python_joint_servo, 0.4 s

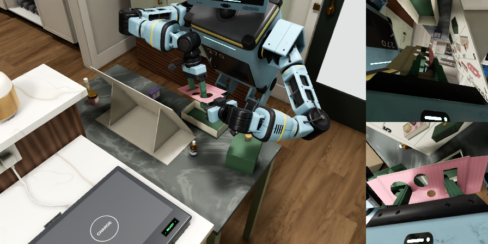R joints 133 14 -87 112 -88 71 -61, 409 79 181, 14 37 -92, -31 -87 -39, 75. L joints 85 51 -44 103 134 -80 116, 446 149 192, -31 -87 -37, 94 -34 1, 29. Torso joints 355. Base. Camera 1226 692 1022, -54 -46 -70, -65 76 0
right.servo_j([2.320, 0.250, -1.510, 1.953, -1.536, 1.247, -1.057])
right.gripper.move(0.075)
left.servo_j([1.491, 0.889, -0.775, 1.798, 2.339, -1.393, 2.024])
left.gripper.move(0.029)
torso.move(0.355)
base.move(0.000, 0.000, 0.000)

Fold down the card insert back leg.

right.servo_j([2.320, 0.249, -1.511, 1.951, -1.535, 1.249, -1.051])
right.gripper.move(0.065)
left.servo_j([1.497, 0.893, -0.769, 1.814, 2.345, -1.390, 2.038])
left.gripper.move(0.028)
